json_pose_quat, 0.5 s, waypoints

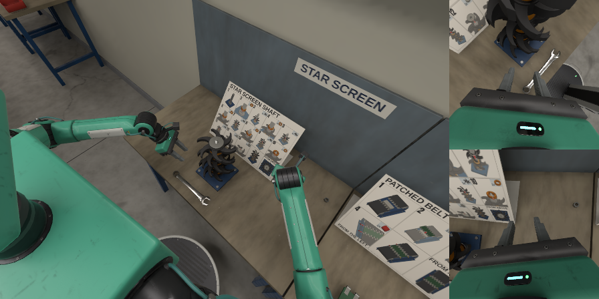R 630 -246 167, 57 5 -82, 9 -100 1, 42. L 465 169 156, 23 -50 -83, -91 -41 -1, 42. Base. Camera 147 -255 956, 46 30 -83, 57 -82 2
{"right": {"position": [0.630, -0.246, 0.167], "rotation": [0.011, -0.953, -0.046, -0.298], "gripper": 0.042}, "left": {"position": [0.465, 0.169, 0.156], "rotation": [0.153, 0.803, -0.522, 0.244], "gripper": 0.042}, "base": [0.000, 0.000, 0.000]}

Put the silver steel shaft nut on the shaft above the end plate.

{"right": {"position": [0.689, -0.408, 0.079], "rotation": [-0.060, -0.937, 0.182, -0.293]}, "left": {"position": [0.405, 0.059, 0.071], "rotation": [0.210, 0.646, -0.708, 0.191]}}
